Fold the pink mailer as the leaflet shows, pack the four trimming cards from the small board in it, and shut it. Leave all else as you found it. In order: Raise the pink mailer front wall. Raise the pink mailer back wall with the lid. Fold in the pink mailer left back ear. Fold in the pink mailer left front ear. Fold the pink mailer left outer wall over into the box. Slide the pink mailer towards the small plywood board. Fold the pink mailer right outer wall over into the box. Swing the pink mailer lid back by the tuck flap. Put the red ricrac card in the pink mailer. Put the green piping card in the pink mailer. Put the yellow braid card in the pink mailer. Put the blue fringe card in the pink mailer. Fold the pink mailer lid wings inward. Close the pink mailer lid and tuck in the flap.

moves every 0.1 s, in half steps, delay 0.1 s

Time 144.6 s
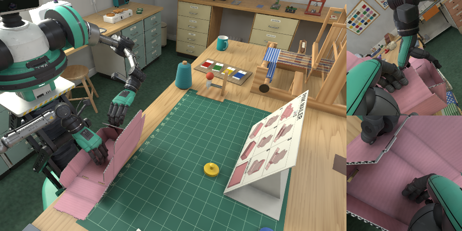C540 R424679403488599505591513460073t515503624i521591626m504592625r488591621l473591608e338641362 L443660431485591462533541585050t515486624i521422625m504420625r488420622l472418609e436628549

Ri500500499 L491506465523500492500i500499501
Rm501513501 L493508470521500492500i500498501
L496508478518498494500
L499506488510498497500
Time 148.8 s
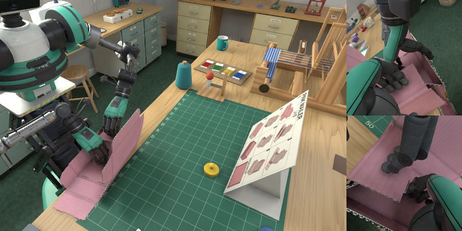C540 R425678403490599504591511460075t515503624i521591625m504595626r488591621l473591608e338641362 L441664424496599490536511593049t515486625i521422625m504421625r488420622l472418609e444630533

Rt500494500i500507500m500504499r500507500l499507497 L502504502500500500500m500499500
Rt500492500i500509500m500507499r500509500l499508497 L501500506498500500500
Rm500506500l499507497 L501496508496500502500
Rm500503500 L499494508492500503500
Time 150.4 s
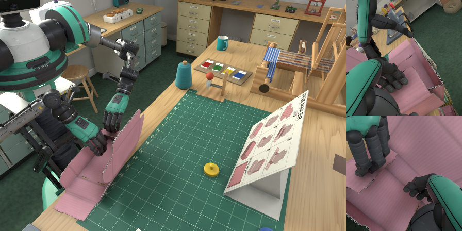C540 R426656395485599504597515482090t515495624i521600625m504599625r488600621l472599605e340633356 L441661426493598483535519592051t515486625i521420625m504420625r488420622l472418609e442629538

R519424468499478488500
R517424470501478490500
R516424474501478490500
R516424474501478490500
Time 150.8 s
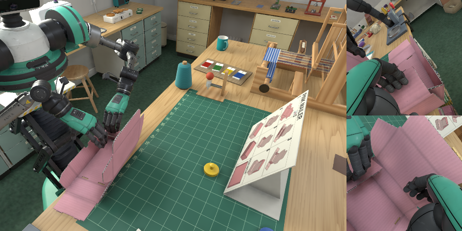C540 R430641388492600501600508498090t515495624i521600625m504599625r488600621l472599605e341627352 L441661426493598483535519592051t515486625i521420625m504420625r488420622l472418609e442629538

R520426476501480490500
R526428474503480490500
R536436473503482488500 Li500500501
R548444472503486488500
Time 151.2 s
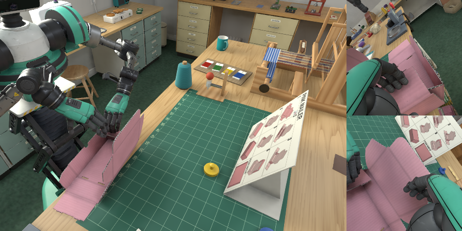C540 R434626383499600501599500513090t515495624i521600625m504599625r488600621l472599605e344622350 L441661426493598483535519592051t515486625i521420625m504420625r488420622l472418609e442629538

R560462472501490490500
R568478472501494494500
R562506476500498496500
R549534481
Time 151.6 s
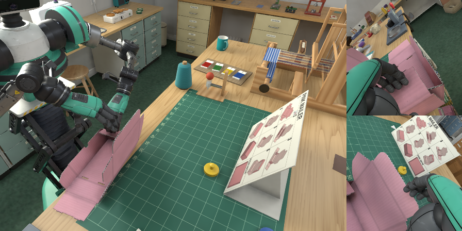C540 R445618377506600503598494521090t515495624i521600625m504599625r488600621l472599605e353618351 L441661426493598483535519592050t515486625i521421626m504420625r488420622l472418609e442629538

R529554489 Li500500499
R512552495
R498536500
R488516505 Li499499500
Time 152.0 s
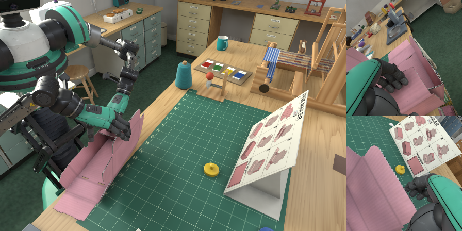C540 R453626375506600503598493521090t515495624i521600625m504599625r488600621l472599605e355621353 L441661426493598483535519592050t515486625i521421625m504420625r488420622l472418609e442629538

R481502508500500500500
R471498511500500502500
R465498513
R463498513500500504500 Li500499500
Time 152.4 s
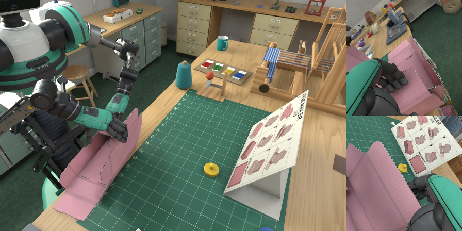C540 R449628376506600503598493521090t515495624i521600625m504599625r488600621l472599605e351622353 L441661426493598483535519592050t515486625i521421625m504420625r488420622l472418609e442629538

R463500513
R463502513499500506500e477494490
R463502515
R463500513499500506500
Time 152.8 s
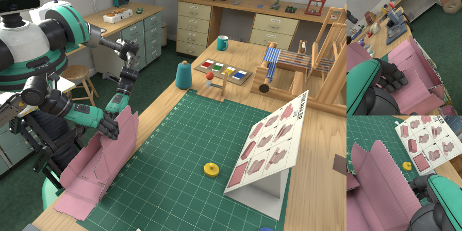C540 R441628379504600502598496521090t515495624i521600625m504599625r488600621l472599605e346622351 L441661426493598483535518592050t515486625i521421625m504420625r488420622l472418609e442629538

R463502513499500506500
R463504513499498506500
R467506513501498506500 Li501499501
R475506510500500504500
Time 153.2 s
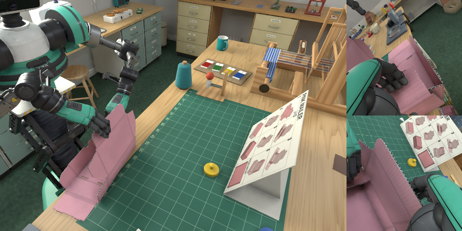C540 R434628382501600501598499521090t515495624i521600625m504599625r488600621l472599605e342622350 L441661426493598483535519592050t515486625i521421625m504420625r488420622l472418609e442629538

R484504505
R492502503500500502500
Ri500499501
hold
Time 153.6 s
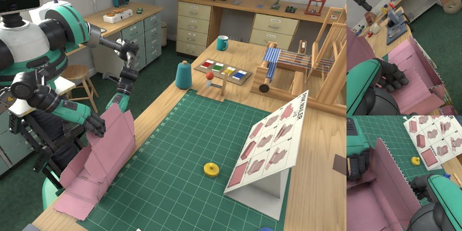C540 R430629383499600501598501521090t515495624i521600625m504599625r488600621l472599605e339622349 L441661426493598483535519592050t515486625i522421626m504420625r488420622l472418609e442629538

Ri500498501 Li499500499
Rt500497500i500500501m500503500r500503500l500502499
R504496498500500498500t500493499i501505499m500507500r500506500l500505497
R510492495500500496500i501506498r500506500l500505497
R515488493497500494500
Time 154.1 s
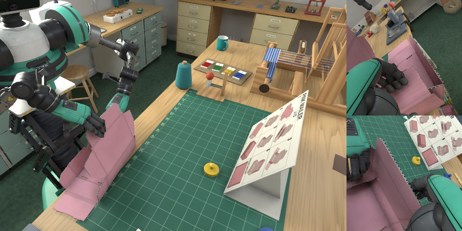C540 R430629383499600501598501521096t515491624i521602625m504603625r488603621l472601604e340622349 L441662426493598483535518592050t515486625i521421625m504420625r488420622l472418609e442629538

R519488490497500494500i500501500
R521488490499500494500
R523488488501500494500 Li501500501
R525488488
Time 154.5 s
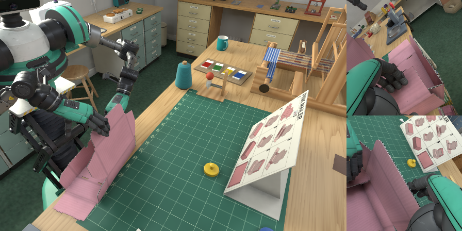C540 R434627381502600500598498521096t515488623i521605625m504606625r488606621l472602604e342621350 L441661426493598483535518592050t515486625i521421625m504420625r488420622l472418609e442629538

R525490490500500496500
R521494492
R516492495 Li500499500
R510482497
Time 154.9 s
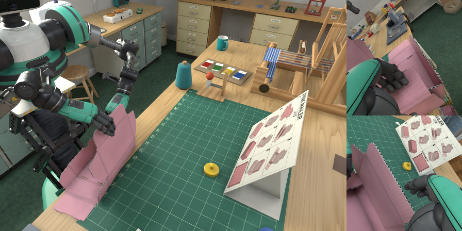C540 R439625379505600501598495521096t515488623i521606624m504606625r488607621l472602603e345621350 L441661426493598483535519592050t515486625i521421626m504420625r488420622l472418609e442629538

R504472500502500498500
R502476500
hold
hold
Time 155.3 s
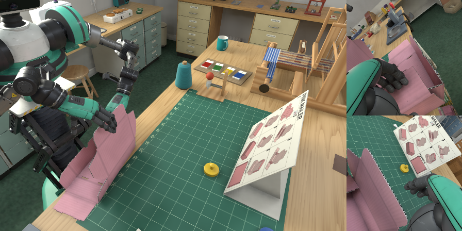C540 R440621379506600501598494521096t515488623i521606624m504606625r488607621l472602603e347620350 L441661426493598483535519592050t515486625i521421626m504420625r488420622l472418609e442629538

hold
Li500499499
hold
hold
hold
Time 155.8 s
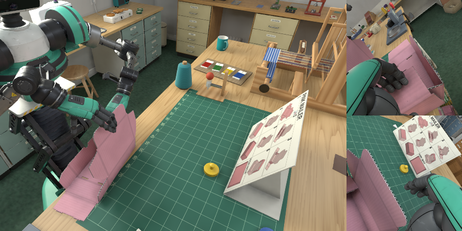C540 R440621379506600501598494521096t515488623i521606624m504606625r488607621l472603603e347619350 L441661426493598483535518592051t515486625i521420625m504420625r488420622l472418609e442629538

Li500500501
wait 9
Li500500499
hold
hold
hold
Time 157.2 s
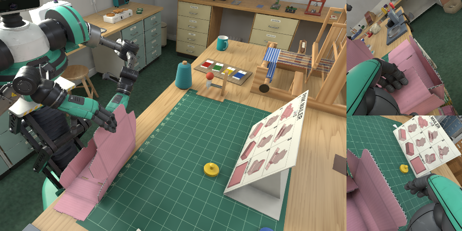C540 R440621379506600501598494521096t515488623i521606624m504606625r488607621l472603603e347619350 L441661426493598483535519592050t515486625i521421625m504420625r488420622l472418609e442629538

Li500500501
hold
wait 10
Li500499499
hold
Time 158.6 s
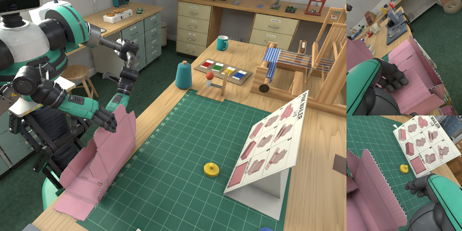C540 R440621379506600501598494521096t515488623i521606624m504606625r488607621l472603603e347619350 L441661426493598483535519592050t515486625i521421626m504420625r488420622l472418609e442629538

hold
hold
Li500500501
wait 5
Li500501500
hold
hold
hold
hold
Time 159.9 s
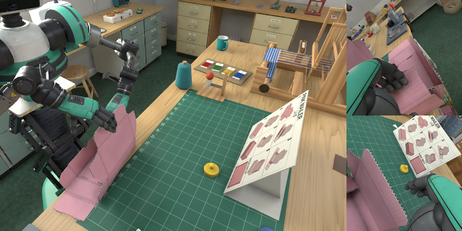C540 R440621379506600501598494521096t515488623i521606624m504606625r488607621l472603603e347619350 L441661426493598483535519592050t515486625i521421626m504420625r488420622l472418609e442629538

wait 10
Li500500499
hold
hold
hold
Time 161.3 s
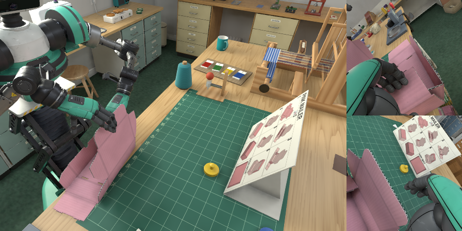C540 R440621379506600501598494521096t515488623i521606624m504606625r488607621l472603603e347619350 L441661426493598483535519592050t515486625i521421625m504420625r488420622l472418609e442629538

Li500500501
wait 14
Li500499500
hold
hold
hold
hold
hold
hold
hold
R488478503
R475458508498502500500
R453458518498502502500
